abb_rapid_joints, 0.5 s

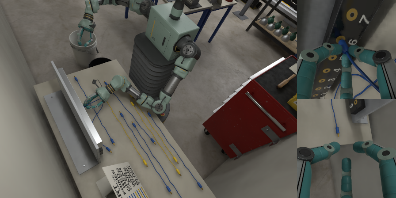R joints 41 71 -37 123 97 -61 90, 500 -262 202, 56 53 -63, 80 -56 23, 26, tips 0 -21 147, 18 10 147, -18 10 147. L joints 38 21 -58 103 10 -87 144, 638 99 78, 92 4 -39, -20 -81 -55, 9, tips 0 13 147, 14 -9 147, -8 -4 148. Torso joints 360. Base. Camera 789 630 1018, -44 -35 -83, -81 56 20
T_ROB_R: MoveAbsJ [41.3,70.7,-36.6,123.0,97.1,-61.2,89.6], vmax, fine, tool0;
T_ROB_R: g_MoveTo 25.6;
T_ROB_R: Set_thumb [0.0,-20.7,146.6];
T_ROB_R: Set_index [18.2,10.5,146.7];
T_ROB_R: Set_middle [-17.9,10.4,146.7];
T_ROB_L: MoveAbsJ [38.5,20.8,-57.6,103.3,10.1,-87.4,143.5], vmax, fine, tool0;
T_ROB_L: g_MoveTo 9.3;
T_ROB_L: Set_thumb [0.0,12.8,146.9];
T_ROB_L: Set_index [14.3,-8.5,146.7];
T_ROB_L: Set_middle [-7.5,-4.0,147.6];
Set_torso [359.6];
Set_base [0.0,0.0,0.0];

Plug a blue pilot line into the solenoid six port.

T_ROB_R: MoveAbsJ [41.4,70.4,-36.7,122.6,97.2,-61.4,89.5], vmax, fine, tool0;
T_ROB_R: g_MoveTo 25.9;
T_ROB_R: Set_index [18.0,10.1,146.8];
T_ROB_R: Set_middle [-18.0,10.1,146.8];
T_ROB_L: MoveAbsJ [40.3,20.0,-57.6,99.2,9.9,-84.3,142.7], vmax, fine, tool0;
T_ROB_L: g_MoveTo 0.0;
T_ROB_L: Set_thumb [0.0,-1.3,139.8];
T_ROB_L: Set_index [-2.4,1.9,137.4];
T_ROB_L: Set_middle [7.7,4.1,136.4];
Set_base [0.0,0.1,0.0];
